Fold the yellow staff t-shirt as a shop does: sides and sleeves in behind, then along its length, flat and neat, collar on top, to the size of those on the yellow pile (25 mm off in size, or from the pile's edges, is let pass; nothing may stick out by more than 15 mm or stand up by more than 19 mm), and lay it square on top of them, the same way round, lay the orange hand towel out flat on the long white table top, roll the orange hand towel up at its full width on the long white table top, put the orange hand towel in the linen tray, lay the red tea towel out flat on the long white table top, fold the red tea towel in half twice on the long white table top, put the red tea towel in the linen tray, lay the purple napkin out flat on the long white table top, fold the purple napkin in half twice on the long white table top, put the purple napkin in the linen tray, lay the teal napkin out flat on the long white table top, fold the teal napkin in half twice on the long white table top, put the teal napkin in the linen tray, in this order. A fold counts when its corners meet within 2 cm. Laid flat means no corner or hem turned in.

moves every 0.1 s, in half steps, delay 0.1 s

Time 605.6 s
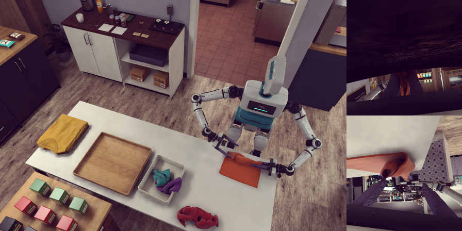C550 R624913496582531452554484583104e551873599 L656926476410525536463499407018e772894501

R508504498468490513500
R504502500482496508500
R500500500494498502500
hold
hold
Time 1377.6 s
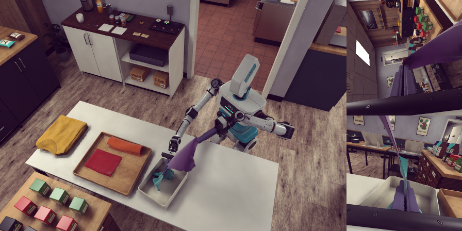C550 R485892435468523408405499532002e540879565 L536773428415518451516598508002e663783452

L506480498
L506480498
hold
L504484500
hold
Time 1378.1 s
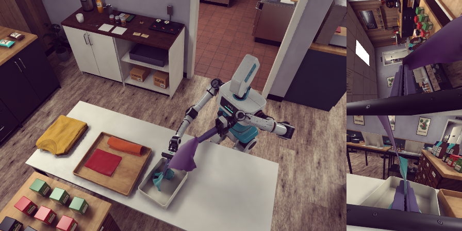C550 R485892435468523408405499532002e540878565 L536772428415518451516598509002e663783452

hold
hold
hold
hold
L504486500
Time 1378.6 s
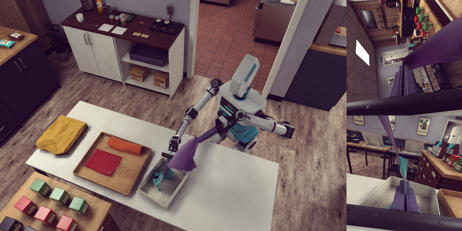C550 R485892435468523408405499532002e540878565 L536772428415518451516598509002e663783452

hold
hold
hold
hold
hold
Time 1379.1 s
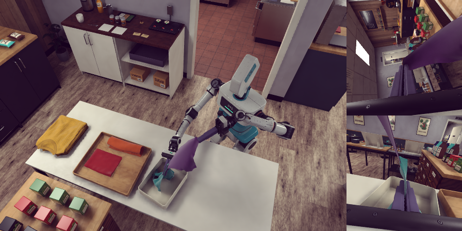C550 R485892435468523408405499532002e540878565 L536772428415518451516598509002e663783452

hold
hold
hold
hold
hold
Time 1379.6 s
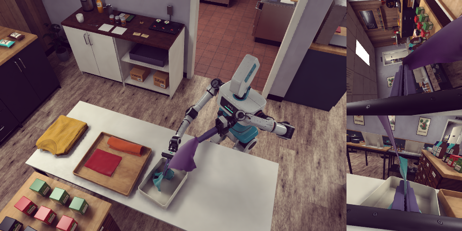C550 R485892435468523408405499532002e540878565 L536772428415518451516598509002e663783452

hold
hold
hold
hold
hold
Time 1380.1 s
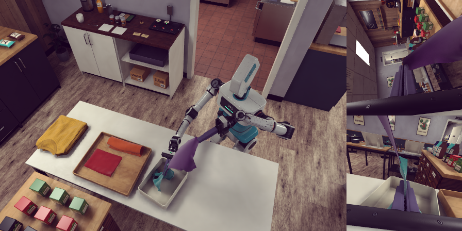C550 R485892435468523408405499532002e540878565 L536772428415518451516598509002e663783452

hold
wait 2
L482494506498500504500
L462502513498502504500
L452510515
L454512515500504504500
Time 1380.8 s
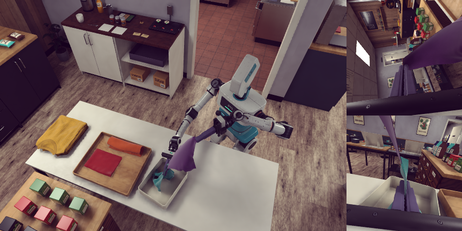C550 R485893436468523408405499532002e539879565 L531773430414518452516598508002e658782452

L454514515e466494509
L452516515500504502500
L450518517
L450518517500504500500
L452520517500504500500
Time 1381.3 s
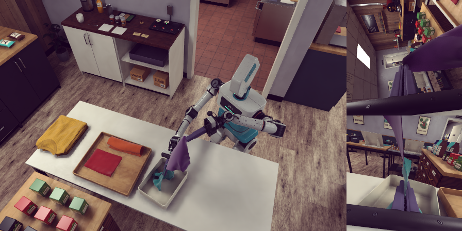C550 R485894436468524408405499532002e539879566 L518778434413517454515599508002e648782455

L454520515500504502500
L456518513498504502500
L456516513500504500500
L458514513500504500500
L458512513500504500500e464502515
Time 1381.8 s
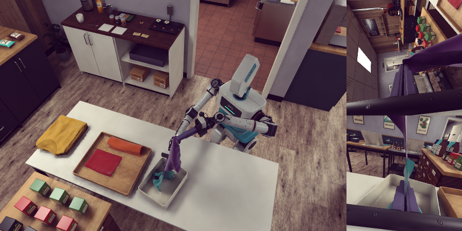C550 R485895436468524408405499533002e539879566 L506782437411517458515599507002e637784457

L458512511500504500500
L460512511500504500500
L460512513
L462510511500502500500
L476506508
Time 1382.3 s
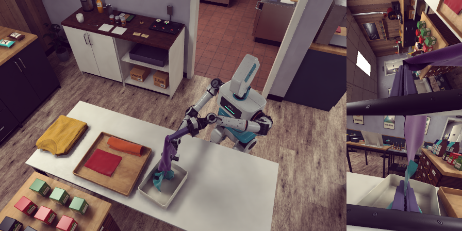C550 R485895436468524408405499533002e539879566 L495785441410517461516599507002e627786460

hold
hold
hold
hold
hold
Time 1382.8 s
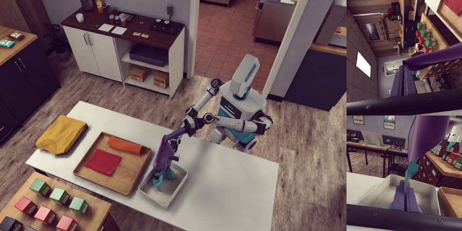C550 R485894436468524408405499532002e539879566 L493786441410517461516599506001e626786461

hold
hold
hold
hold
hold
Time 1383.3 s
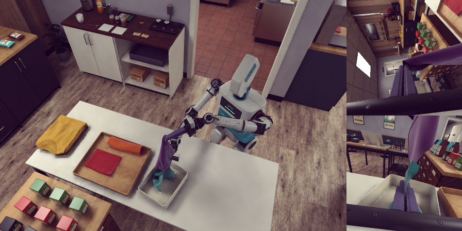C550 R485894436468524408405499533002e539879566 L493786441410517461516599506002e626786461

R500498500500500500523
R500494500500500500540
R500492500500500500540
R500494500500500500540
R500494500500500500540
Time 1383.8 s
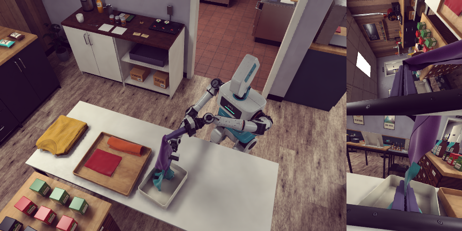C550 R485893436468524408405499532021e539879566 L493786441410517461516599506002e626786461

R500492502500500500540
R506486514500500500530
R512480530500500500513
R515476538
R513474538500498500494
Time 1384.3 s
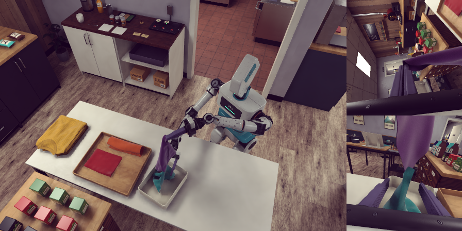C550 R486889441468524408405499533083e540883571 L493786441409517461516599506002e626786461

R515462540504498498500
R517448542508500498487
R517438542508500498500
R517440542508500496481
R517440544508500496500
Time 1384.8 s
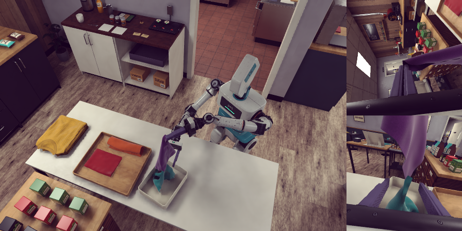C550 R491877452469529410405499532083e537885579 L493786441409517461516599506002e626786461

R515442542508500498500
R510464524506498498500
R504488506
hold
hold
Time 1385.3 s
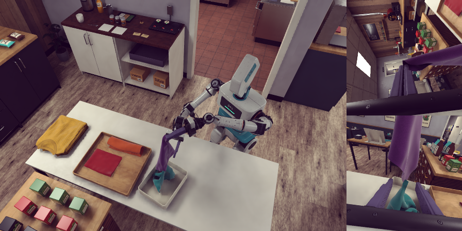C550 R493867459470534411405500532064e534882581 L493786441410517461516599507002e626786461

hold
hold
hold
hold
hold
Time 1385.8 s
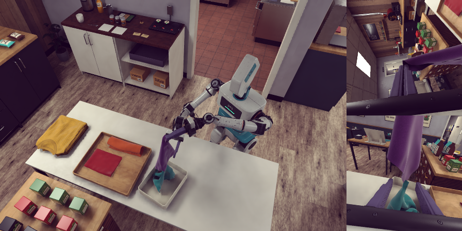C550 R493867459470534411405500532064e534882581 L493786441410517461516599506002e626786461

hold
hold
hold
hold
hold
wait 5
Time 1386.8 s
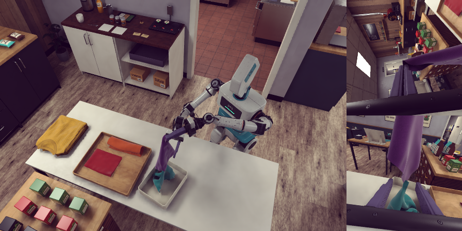C550 R493867459470534411405500532064e534882581 L493786441410517461516599506002e626786461

hold
hold
R488500478496500502504
R477502458494500502508
R473504452494500502500 L500500498
R473504454492500502513
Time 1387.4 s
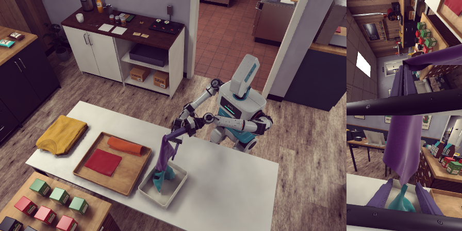C550 R489868452470531410405500532064e534880576 L493786441410517461516599507002e626786461

R473504454492502504500
R473506454492502504509
R477506454492500502500
R481508456494500502506
R485508454494500502500
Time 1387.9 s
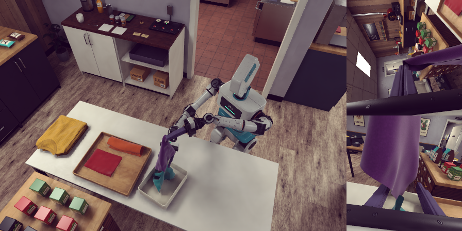C550 R483869439469524408405499532074e535874566 L493786441410517461516599507002e626786461

R485508458494500502479
R492506474
R498502492498500502490
R502500498498500500484
R502502500500502500477
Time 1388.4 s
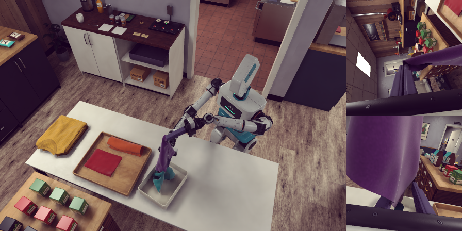C550 R481870433469520407405499532038e537870562 L493786441410517461516599506002e627786461

hold
R502500498500500500490
R502500498500500500490
R502498500500500500497
R502500500
